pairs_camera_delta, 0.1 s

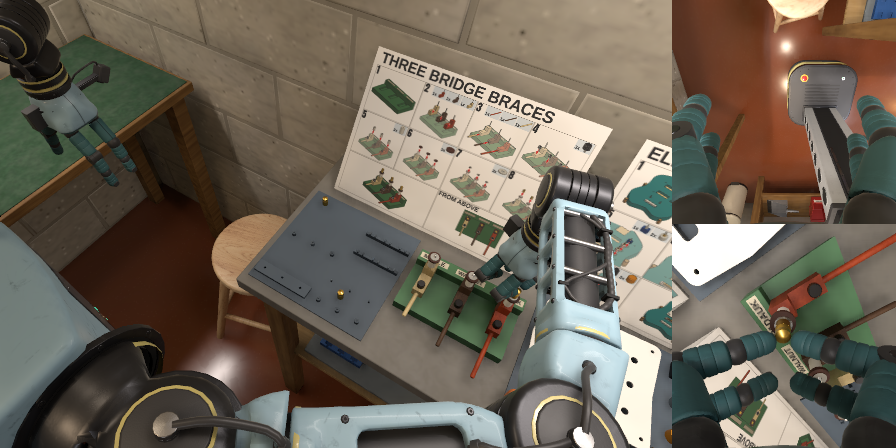R 281 98 688, -3 59 81, -89 36 -29, 9, tips 19 -13 109, 19 13 109, -19 12 109, -19 -13 109. L -404 -112 695, -2 59 81, 86 43 -29, 112, tips 19 66 131, 19 -66 131, -19 -66 131, -19 66 131. Base. Camera 1553, 2 -59 -81

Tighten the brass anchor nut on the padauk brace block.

R: position x=-6 y=+4 z=-3 rotation rx=+0.5 ry=-13.5 rz=-18.5 grip=-1 index index_x=+0 index_y=+0 index_z=+0 middle middle_x=+0 middle_y=+0 middle_z=+0 ring ring_x=+0 ring_y=+0 ring_z=+0 | L: position x=+0 y=+0 z=+0 rotation rx=+0.1 ry=+0.1 rz=+0.0 | base forward=+0 left=+0 turn_left=+0.0
